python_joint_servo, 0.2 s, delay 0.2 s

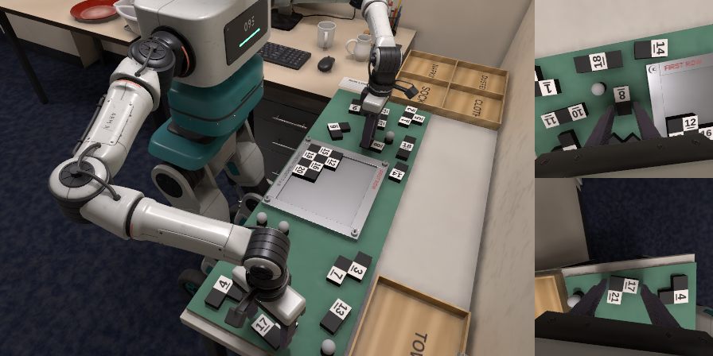R joints 68 74 -77 88 -96 82 119, 443 -485 47, 1 0 -100, -96 27 -1, 78. L joints 85 39 -99 102 -96 79 61, 451 164 41, 0 0 -100, -4 -100 0, 43. Torso joints 357. Base. Camera 586 -760 788, -32 62 -72, 89 45 -1
right.servo_j([1.194, 1.293, -1.337, 1.530, -1.668, 1.432, 2.074])
right.gripper.move(0.078)
left.servo_j([1.488, 0.677, -1.723, 1.774, -1.674, 1.382, 1.068])
left.gripper.move(0.043)
torso.move(0.357)
base.move(0.000, 0.000, 0.000)

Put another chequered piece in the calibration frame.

left.servo_j([1.478, 0.674, -1.727, 1.769, -1.684, 1.373, 1.068])
